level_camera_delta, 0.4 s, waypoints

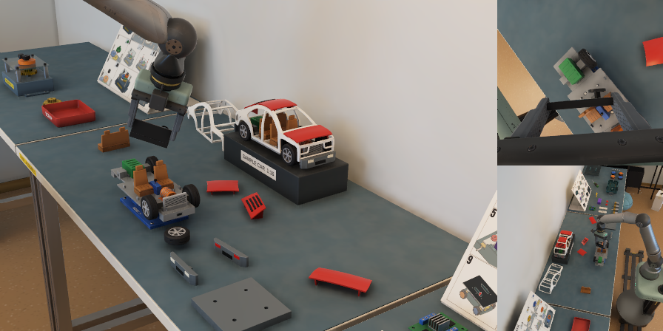R -203 490 1347, -29 92 27, 95 32 -4, 83. Base. Camera 671, 0 39 92, 100 0 0

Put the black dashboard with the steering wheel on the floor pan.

R517522443527447476490 B500500500
